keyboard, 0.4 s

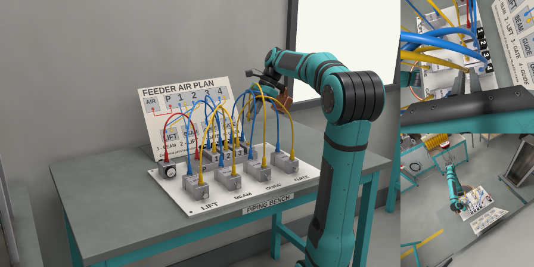R 176 438 1357, -47 85 -24, -46 0 89, 12. Camera 623, -1 35 94, 100 3 0

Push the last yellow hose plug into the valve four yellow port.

> f40 x11
